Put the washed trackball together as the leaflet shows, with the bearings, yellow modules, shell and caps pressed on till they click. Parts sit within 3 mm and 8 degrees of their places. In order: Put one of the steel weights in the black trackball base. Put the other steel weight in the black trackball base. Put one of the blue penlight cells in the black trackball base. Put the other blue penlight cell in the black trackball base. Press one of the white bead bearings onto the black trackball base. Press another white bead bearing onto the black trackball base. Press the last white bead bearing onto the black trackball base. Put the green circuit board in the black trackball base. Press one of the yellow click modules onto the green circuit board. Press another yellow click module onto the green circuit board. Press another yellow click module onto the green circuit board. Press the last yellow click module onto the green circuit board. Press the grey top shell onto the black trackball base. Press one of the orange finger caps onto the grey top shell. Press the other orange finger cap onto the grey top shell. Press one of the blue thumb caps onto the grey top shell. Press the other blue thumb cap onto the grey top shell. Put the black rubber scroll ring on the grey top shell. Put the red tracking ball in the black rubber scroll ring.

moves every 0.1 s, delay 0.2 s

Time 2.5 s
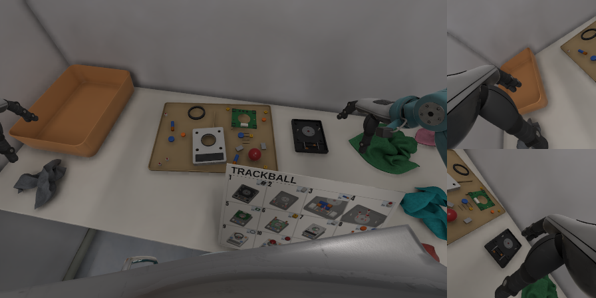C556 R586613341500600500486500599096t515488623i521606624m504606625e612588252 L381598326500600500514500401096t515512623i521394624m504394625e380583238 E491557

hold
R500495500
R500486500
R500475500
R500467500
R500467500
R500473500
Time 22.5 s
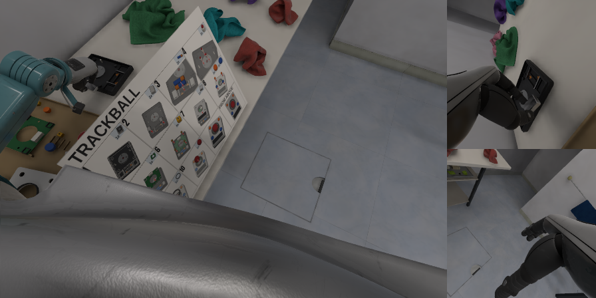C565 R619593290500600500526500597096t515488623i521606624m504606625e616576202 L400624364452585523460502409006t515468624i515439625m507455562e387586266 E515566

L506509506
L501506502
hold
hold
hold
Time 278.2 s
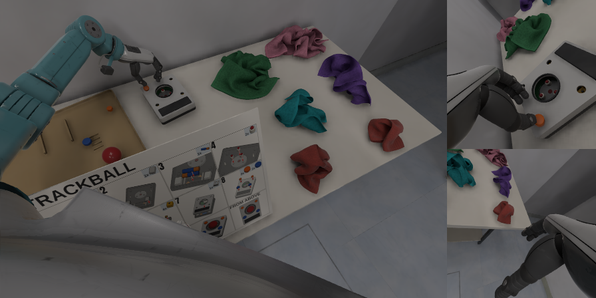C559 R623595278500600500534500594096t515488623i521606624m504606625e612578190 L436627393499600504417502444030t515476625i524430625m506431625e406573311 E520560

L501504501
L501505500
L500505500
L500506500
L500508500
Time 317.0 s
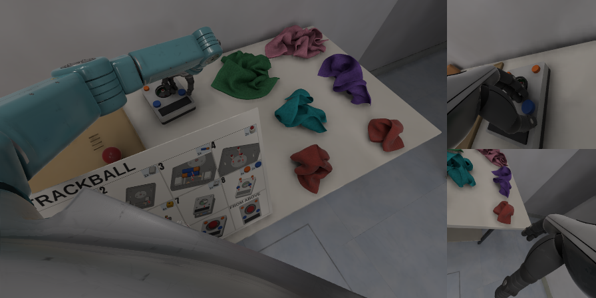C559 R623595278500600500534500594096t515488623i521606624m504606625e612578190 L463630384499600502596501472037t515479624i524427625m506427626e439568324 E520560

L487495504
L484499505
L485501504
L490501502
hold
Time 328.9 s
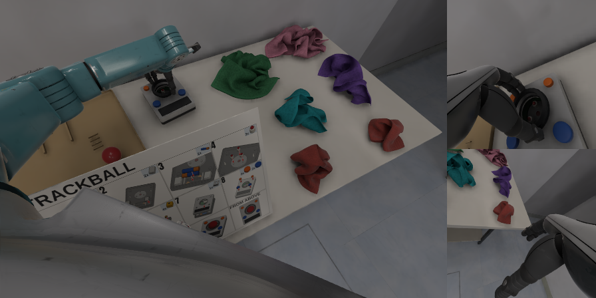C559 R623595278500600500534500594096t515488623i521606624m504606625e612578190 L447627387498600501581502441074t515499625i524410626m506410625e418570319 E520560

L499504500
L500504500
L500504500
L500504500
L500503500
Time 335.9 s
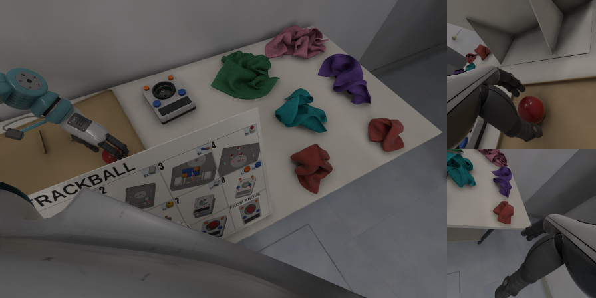C559 R623595278500600500534500594096t515488623i521606624m504606625e612578190 L418630324502600499404502527068t515495625i524411626m506411625e372537285 E520560

hold
hold
Lt500499500i500501500m500503500
Lt500497500i500503500m500505500
Li500503500m500505500
Lt500497500i500503500m500505500
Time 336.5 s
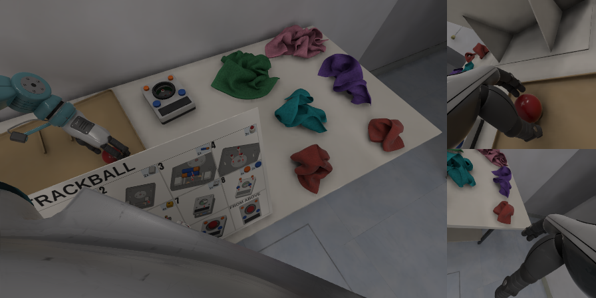C559 R623595278500600500534500594096t515488623i521606624m504606625e612578190 L418631324501600499404502527066t515494625i524413626m506414625e372538286 E520560

Lt500497500i500504500m500505500
Lt500497500m500505500
Lt500497500i500504500m500505500
Lt500497500i500504500m500505500
Lt500497500i500504500m500505500
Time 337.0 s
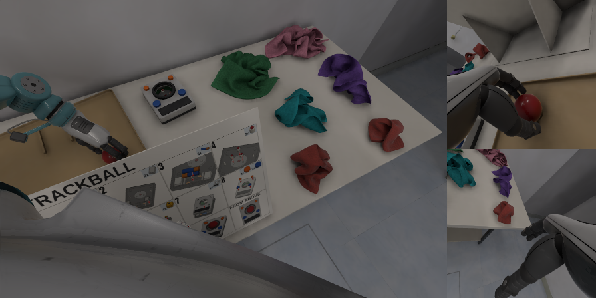C559 R623595278500600500534500594096t515488623i521606624m504606625e612578190 L418631324501600499404502527055t515490625i523418626m506421625e372538286 E520560

Lt500496500i500505500m500499500
Lt500496500i500505500m500499500
Lt500496500i500506500
Lt500499499i500502499m500502499
Lt500494499i500504499m500505499
Lt501489499i499506499m500507499
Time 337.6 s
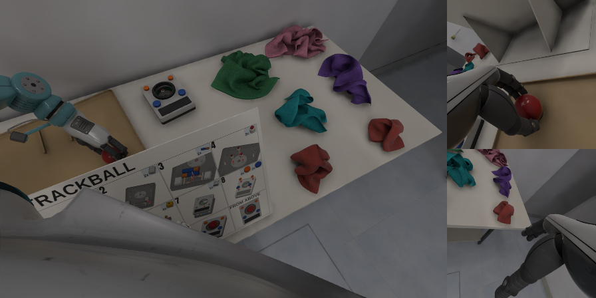C559 R623595278500600500534500594096t515488623i521606624m504606625e612578190 L418631324501600499404502527048t515486625i524423626m506422626e372538286 E520560

Lt501486498i499507499m500506499
Lt501486498i499508499m500507499
hold
L501496501
L501489503500498500500m500507498
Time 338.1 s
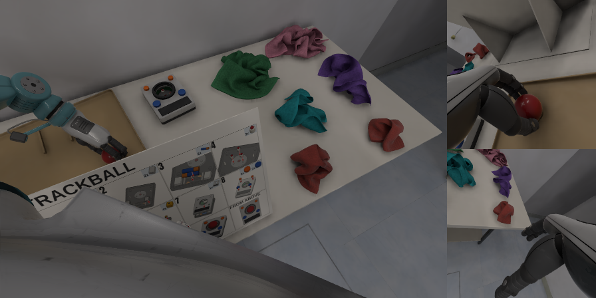C559 R623595278500600500534500594096t515488623i521606624m504606625e612578190 L418631324501600499404502527045t515484624i524424625m506424625e372538286 E520560

L505478510500492500500
L509470519500484500500
L516475533500474500500
L521485545500466500500
L523493548500463500500
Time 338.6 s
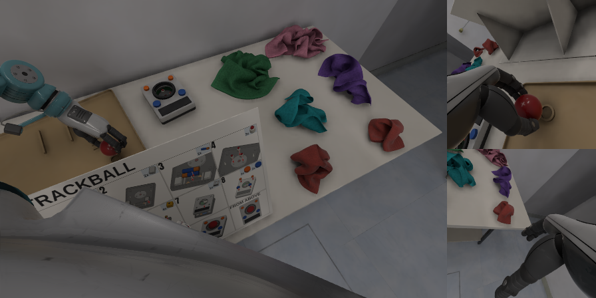C559 R623595278500600500534500594096t515488623i521606624m504606625e612578190 L420622330501600500401501510045t515484624i524424625m506424625e371534284 E520560

L522498548501462500500
L521499546501463500500
L521499544501466500500
L520500542501467500500e512518519
L520500542501467500500
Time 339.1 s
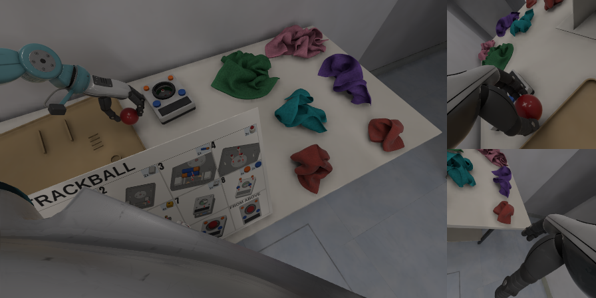C559 R623595278500600500534500594096t515488623i521606624m504606625e612578190 L432619355501600500416500446045t515484624i524424625m506424625e375542291 E520560

L521499544502467500500
L521500544501466500500e526531525
L520500543501466500500
L516501538501469501500
L512503527502479501500
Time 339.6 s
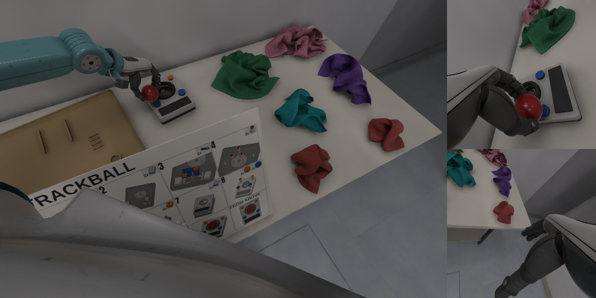C559 R623595278500600500534500594096t515488623i521606624m504606625e612578190 L443619377501600500462501408045t515484624i524424625m506424625e387556304 E520560

L507505515501488501500
L502505506
L500504502
hold
hold
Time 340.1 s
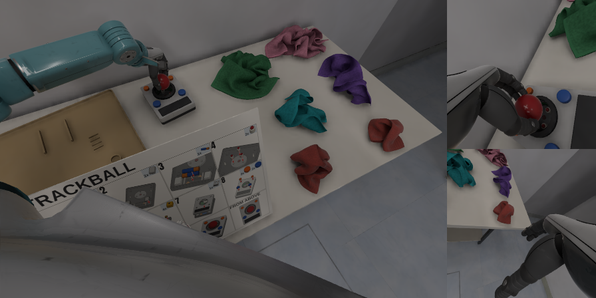C559 R623595278500600500534500594096t515488623i521606624m504606625e612578190 L447621388500600501489501401045t515484624i524424625m506424625e395562309 E520560

hold
L500500499
L499502498
L499503498
L500504499
L500504500
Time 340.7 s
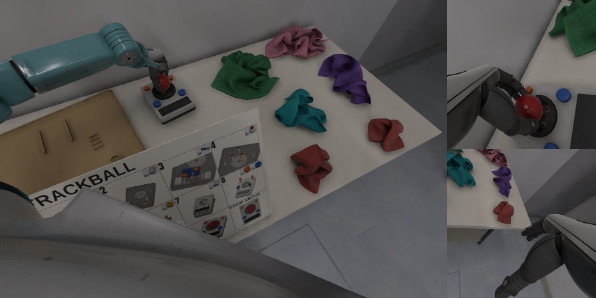C559 R623595278500600500534500594096t515488623i521606624m504606625e612578190 L447622387500600501488501401045t515484624i524424625m506424625e395562309 E520560

L500504500
L500504500
L500504500
L500504500
L500504500
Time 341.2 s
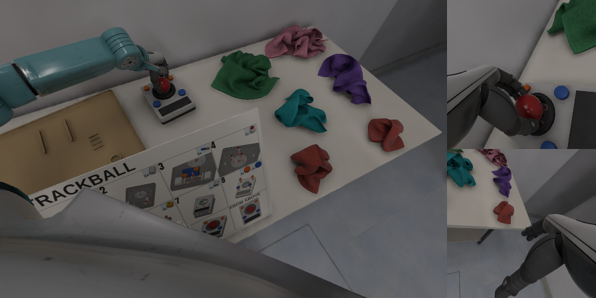C559 R623595278500600500534500594096t515488623i521606624m504606625e612578190 L447624387500600501488501401045t515484624i524424625m506424625e395563309 E520560

L500504500
L500503500
L500503499
L500504499
L500504500
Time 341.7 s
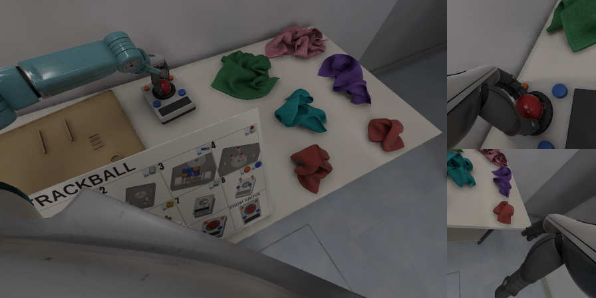C559 R623595278500600500534500594096t515488623i521606624m504606625e612578190 L447626387500600501488501401045t515484624i524424625m506424625e396564309 E520560

L500504500
L500503500
L500500500
hold
hold
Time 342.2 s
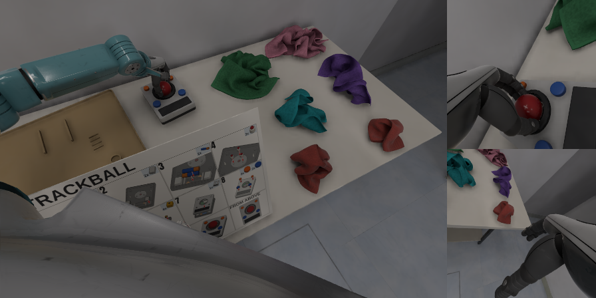C559 R623595278500600500534500594096t515488623i521606624m504606625e612578190 L447628387500600501488501401045t515484624i524424625m506424625e396565309 E520560

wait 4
L500499500
Lt501490499i500506499m500505499
Lt500497500i500502500m500502500
Lt500501500i500499500m500499500
Lt500501500i500498500m500499500
Lt500501500i500498500m500498500
Lt500502500i500498500m500498500
Lt500505500i500494500m500494500
